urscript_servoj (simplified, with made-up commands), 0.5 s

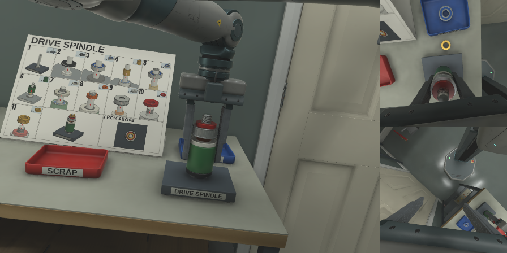R joints -9 145 31 133 -39 64 -129, 372 -239 1244, 0 0 -100, 0 100 0, 128. L joints 87 39 -95 116 -96 85 44, 528 164 955, 0 0 -100, -55 -83 0, 57. Torso joints 759. Base. Camera 79 562 1173, 76 -60 -26, -59 -80 13
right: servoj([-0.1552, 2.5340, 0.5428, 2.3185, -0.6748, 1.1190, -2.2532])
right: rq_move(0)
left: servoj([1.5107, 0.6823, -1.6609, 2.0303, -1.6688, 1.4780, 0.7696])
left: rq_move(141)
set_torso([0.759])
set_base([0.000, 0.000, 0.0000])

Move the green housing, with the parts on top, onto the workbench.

right: servoj([-0.1538, 2.5334, 0.5425, 2.3198, -0.6749, 1.1189, -2.2527])
left: servoj([1.5866, 0.6869, -1.6092, 2.0406, -1.5713, 1.5412, 0.7684])
left: rq_move(161)
set_base([0.000, 0.000, 0.0003])
